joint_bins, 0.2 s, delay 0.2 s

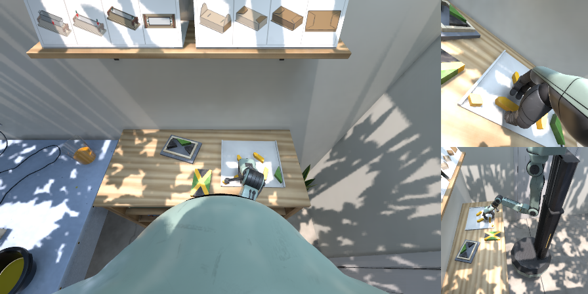R joints 23 -9 114 11 -70 -18, 489 -114 49, 0 0 -100, 100 -9 0, 42, tips 19 26 148, 31 86 150, 8 87 149, -13 49 79. Torso joints 772. Base. Head 0 56. Camera 101 0 891, 56 0 -83, 0 -100 0

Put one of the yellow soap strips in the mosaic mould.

127 128 127 128 130 128 93 128 128 128 128 128 128 128 128 128 128 128 128 128 128 128 128 128 128
